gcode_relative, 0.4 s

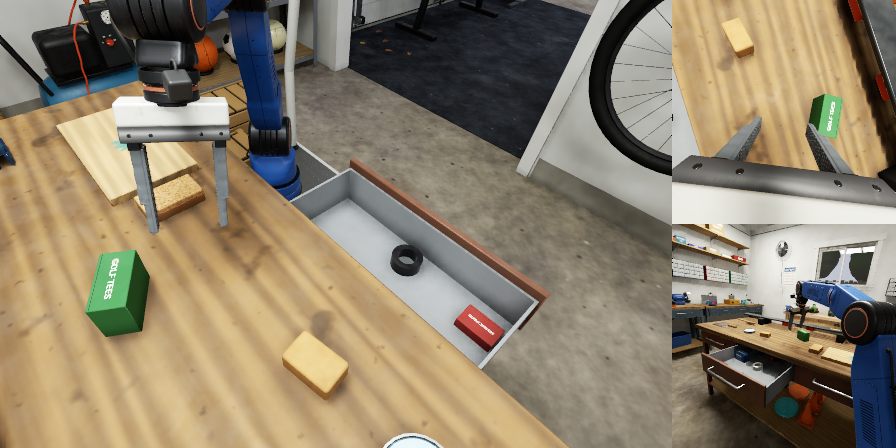R 851 -589 285, 25 -24 -94, -44 -89 11, 82. Camera 1265 -701 691, -49 48 -73, 67 74 4

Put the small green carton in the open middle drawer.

G91 G1 X-22.6 Y-77.8 Z7.6 A4.0 B-2.7 C-1.9 S82.2
